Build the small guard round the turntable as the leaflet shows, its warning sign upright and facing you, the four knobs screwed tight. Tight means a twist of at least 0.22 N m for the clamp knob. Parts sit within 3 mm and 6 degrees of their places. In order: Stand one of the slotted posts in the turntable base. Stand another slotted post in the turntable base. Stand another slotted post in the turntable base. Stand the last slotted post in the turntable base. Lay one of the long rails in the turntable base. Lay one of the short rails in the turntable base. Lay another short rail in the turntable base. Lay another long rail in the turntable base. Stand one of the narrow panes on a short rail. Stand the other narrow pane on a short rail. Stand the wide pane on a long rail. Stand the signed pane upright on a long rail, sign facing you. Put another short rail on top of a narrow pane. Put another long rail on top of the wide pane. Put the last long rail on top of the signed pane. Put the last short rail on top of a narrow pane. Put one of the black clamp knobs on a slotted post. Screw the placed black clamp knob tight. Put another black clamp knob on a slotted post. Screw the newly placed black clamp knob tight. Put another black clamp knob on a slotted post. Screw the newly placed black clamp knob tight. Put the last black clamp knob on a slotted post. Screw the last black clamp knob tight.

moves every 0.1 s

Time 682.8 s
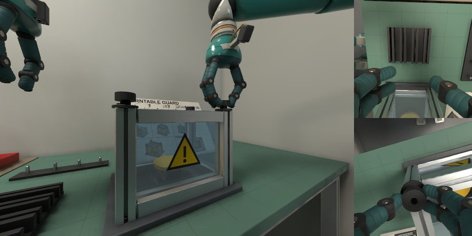C501 R532490322501600500402501478023t500480646i512520646m488519646e602439299 L436484297500600500458500591043t500531645i512470646m488470646e388436241 E483500

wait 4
R499498500
hold
hold
Rt500507498i500496499m500495498
Rt500501500i500499500m500499500
Rt500499500i500501500m500501500
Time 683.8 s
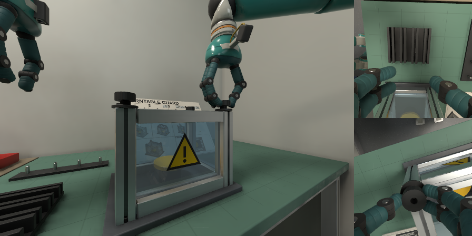C501 R532490322501600500402501478024t500479646i512520647m488519647e602439299 L436484297500600500458500591043t500531645i512470646m488470646e388436241 E483500

Rt500498500i500503500m500503500
Rt500497500i500504500m500504500
Rt500494499i500506500m500506500
Ri500504500m500505500
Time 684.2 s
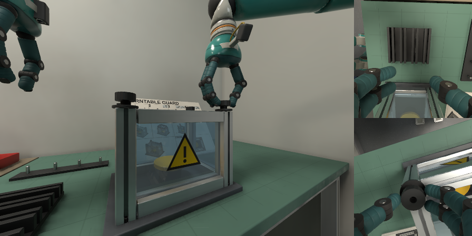C501 R531490322501600500402501478032t500475646i512524647m488523647e602439299 L436484297500600500458500591043t500531645i512470646m488470646e388436241 E483500

Rt500497499
Rm500502500
hold
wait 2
R501501500500497500500
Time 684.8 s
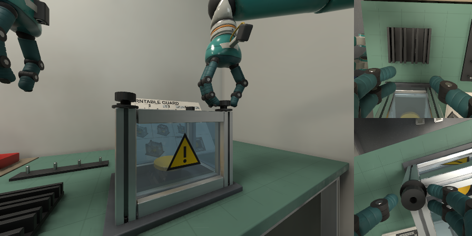C501 R531490322501600500402501478038t500472645i512527647m488527647e602439299 L436484297500600500458500591043t500531645i512470646m488470646e388436241 E483500

R501501500500487500500
R500500500500474500500
R500499500500461500500
R500500500500452500500
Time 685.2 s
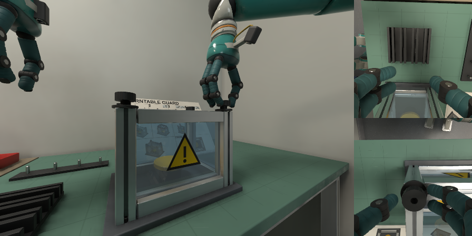C501 R532490322501600500417501444038t500472645i512527647m488527647e602440299 L436484297500600500458500591043t500531645i512470646m488470646e388436241 E483500

R500500500500449500500e500502501
R500500499500449500500e500501501
R500499499500449500500e500503502
R500500500500449500500e500505502
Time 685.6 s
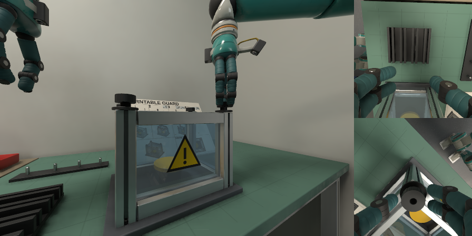C501 R532490322500600501479501402038t500472645i512527647m488527647e603442300 L436484297500600500458500591043t500531645i512470646m488470646e388436241 E483500

R500501500499449500500e500505502
R500500500500449500500
R500499500500449500500
R500501500500449500500
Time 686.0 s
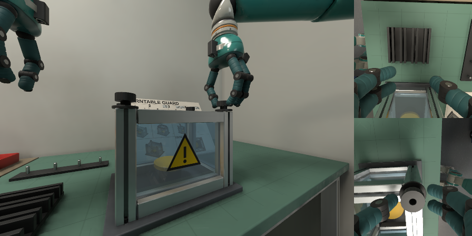C501 R532490322500600500553500415038t500472645i512527647m488527647e602444301 L436484297500600500458500591043t500531645i512470646m488470646e388436241 E483500

R500500500500449500500
R500500500500449500500e500502501
R500500500500450500500
R500500500500450500500
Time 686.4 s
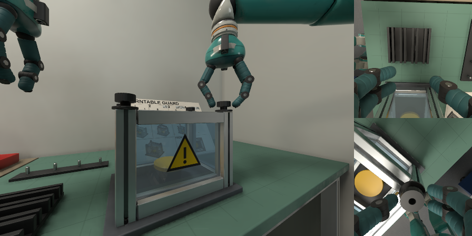C501 R532490322500600500594500467038t500472645i512527647m488527647e602446302 L436484297500600500458500591043t500531645i512470646m488470646e388436241 E483500

R500501500500449500500
R500500500500449500500
R500500500500449500500e499504502
R500500500500449500500e499502501
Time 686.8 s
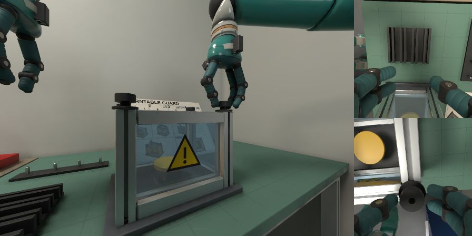C501 R532490322500600500586500550038t500472645i512527647m488527647e602449303 L436485297500600500458500591043t500531645i512470646m488470646e388436241 E483500

R500499500500449500500e499503502
R500499500500449500500e499504502
R500500501500449500500e499504502
R501502500500449499500e499507503
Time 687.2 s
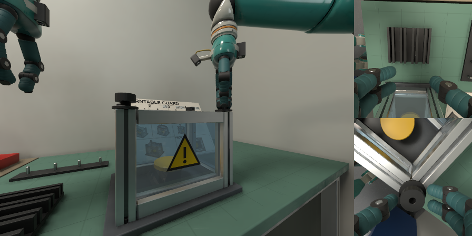C501 R532490322500600500536500593038t500472645i512527647m488527647e602451304 L436485297500600500458501591043t500531645i512470646m488470646e388436242 E483500

R500498500500449500500e499504502
R500501500499449500500e499506503
R500500500500449500500e499506503
R500500500500453500500e499504502
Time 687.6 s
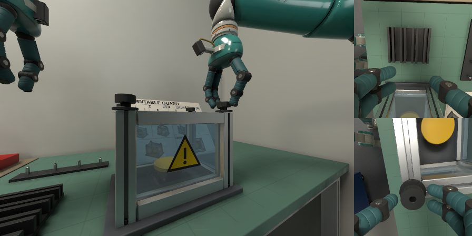C501 R532490322500600500452500588038t500472645i512527647m488527647e601453305 L436484297500600500458500591043t500531645i512470646m488470646e388435241 E483500

R500502500499463500500
R500500500500475500500
R500500500500488500500
hold
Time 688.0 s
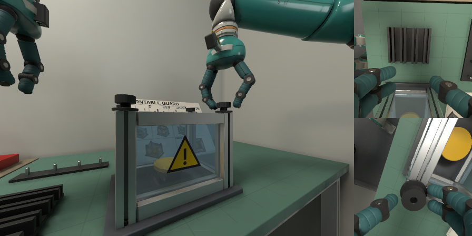C500 R529490321500600500422500563038t500472645i512527647m488527647e598454305 L434484297500600500458500591043t500531645i512470646m488470646e385435240 E483500

hold
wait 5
Rt500504500i500495500m500495500
hold
Rt500504500i500495500m500495500
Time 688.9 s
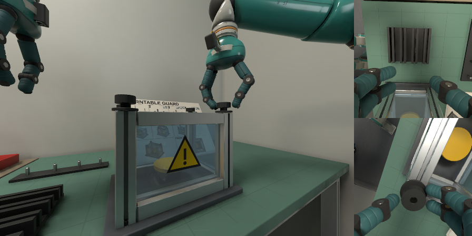C500 R529490321500600500422500563032t500474645i512523647m488524647e598454305 L434484297500600500458500591043t500531645i512470646m488470646e385435240 E483500

Rt500504500i500495500m500495500
Rt500504500i500495500m500495500
Rt500504500i500499500m500495500
Rt500499500m500495500
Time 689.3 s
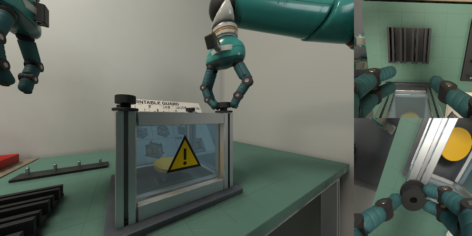C500 R529490321500600500422500563026t500477646i512521647m488519647e598454305 L434484297500600500458500591043t500531645i512470646m488470646e385435240 E483500

R500501500t500503499i500496499m500497499
R500501500500503500500t500507498i500492498m500495498
R501501500500513500500t500509498
R501501500500525500500m500495498
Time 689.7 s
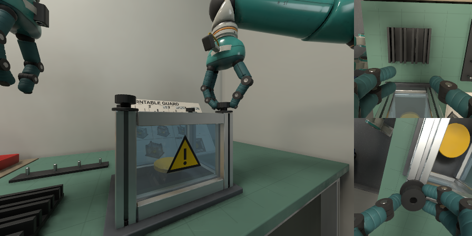C500 R529490321500600500431500573024t500478645i512520647m488518647e598454305 L434484297500600500458500591043t500531645i512470646m488470646e385435240 E483500

R500500500500536500500i500493498m500494498
R500500500500544500500t500509497i500492498m500493498e500494497
R500501500500547500500e501492496
R500500500500548500500
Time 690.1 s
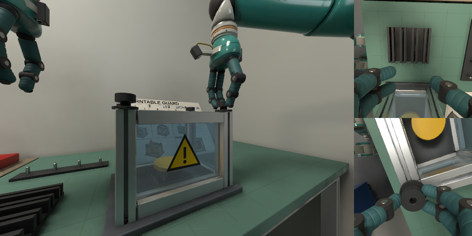C501 R532490322500600500481500598023t500478645i512519647m488518646e602452304 L437484297500600500458500591043t500531645i512470646m488470646e388436241 E483500

R500500501500548500500t500510497
R500500501501548500500t500511496i500491497m500493497
R500500501501548500500i500492497
R500500501500548500500m500493498e501493497
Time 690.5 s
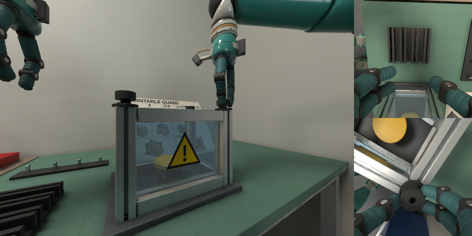C501 R532490322500600500558500581023t500478645i512518647m488517646e602449304 L436483298500600500458500591043t500531645i512470646m488470646e388436242 E483500

R500500501500548500500
R500500501500548500500
R501500501500548500500
R501500501500547500500
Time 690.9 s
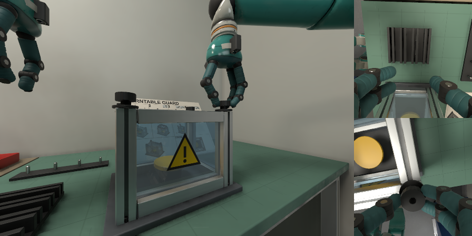C501 R532490322500600500595500531023t500478645i512518646m488517646e602448303 L436484297500600500458500591043t500531645i512470646m488470646e388436241 E483500

R501500501501547500500e501494497
R501500501501548500500e500493497
R501500501500548500500e500494497
R501500501500548500500e500495498
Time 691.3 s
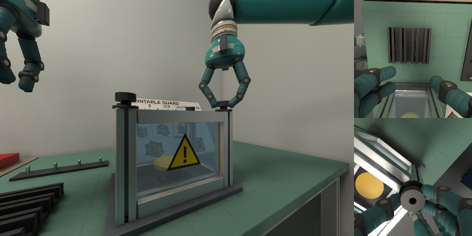C501 R532490322500600500588500453023t500478645i512518646m488517646e602445302 L436485297500600499458501591043t500531645i512470646m488470646e388436241 E483500

R501499501500548500500e500495498
R502499501500548500500e500494497
R502499501500548500500
R502499501500548499500
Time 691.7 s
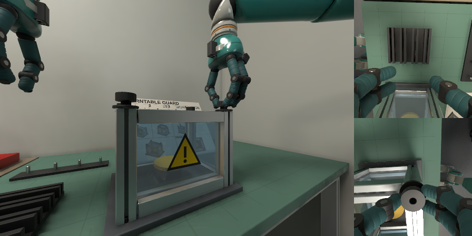C501 R532490322500600500536500407023t500478645i512518646m488518647e603444301 L436484297500600500458500591043t500531645i512470646m488470646e388436241 E483500

R502499501500548500500
R502499501500548500500
R502500501500548500500e500494497
R502500501500548499500e500493497
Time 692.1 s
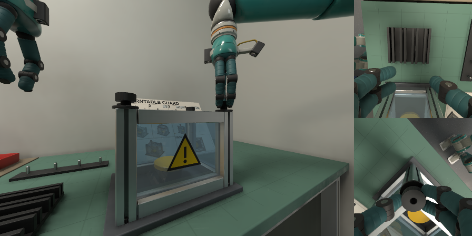C501 R532490322500600500465500406023t500478645i512519646m488518647e603442300 L436484297500600500458500591043t500531645i512470646m488470646e388436241 E483500

R502499500500548499500e500494497
R502500500500547500500e501495497
R502499499500547500500
R502499499500544500500
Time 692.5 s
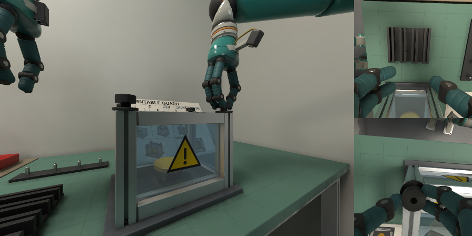C501 R532491322500600500417500445023t500479645i512519647m488518647e603440299 L436485297500600500458500591043t500531645i512470646m488470646e388436241 E483500

R501499499500535499500
R501499499500524499500
R501499499500511500500
hold
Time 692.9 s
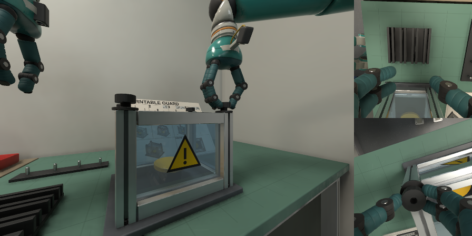C501 R532491322500600500402500480023t500479645i512519647m488518647e602440299 L436485297500600500458501591043t500531645i512470646m488470646e388436241 E483500

hold
Rt500506498i500495498m500495498
Rt500501500i500499500m500499500
Rt500499500i500501500m500501500
Rt500497500i500502500m500502500
Rt500496500i500503500m500503500
Rt500494500i500506500m500508500
Rt500497500m500508499
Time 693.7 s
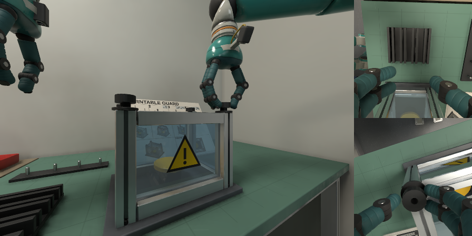C501 R532491322500600500402500479032t500474645i512524647m488523647e603440299 L436485297500600500458500591043t500531645i512470646m488470646e388436241 E483500

Rt500498500m500505499
Rm500501500
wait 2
R500501500
R500501501500496500500
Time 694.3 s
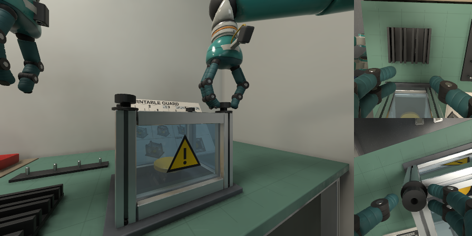C501 R532491322500600500402500479038t500472645i512527647m488527647e603440299 L436485297500600500458500591043t500531645i512470646m488470646e388436241 E483500

R500501501500487500500
R499500500500474500500
R499500500500461500500
R500500500500453500500e500502501
